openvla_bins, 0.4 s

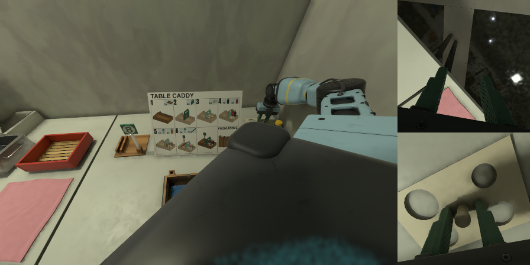R 387 -66 816, 0 71 70, 99 9 -9, 31. L -421 313 139, 0 70 71, -70 51 -50, 43. Base. Head -45 45. Camera 551, 0 -71 -71

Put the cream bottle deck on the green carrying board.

128 128 129 128 128 128 1 128 128 128 128 128 128 101 128 128 128 128 128
